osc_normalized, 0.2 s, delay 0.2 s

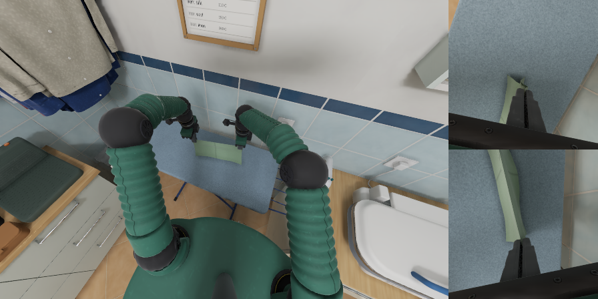R 572 90 1010, 14 2 -99, 98 13 14, 2. L 539 342 1010, 14 2 -99, 98 13 14, 2. Camera 102 25 1657, 54 18 -82, 31 -95 0

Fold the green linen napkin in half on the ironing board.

[0.044, 0.010, 0.038, -0.004, -0.021, 0.001, 1.00, 0.043, 0.006, 0.035, 0.000, -0.023, -0.001, 1.00]
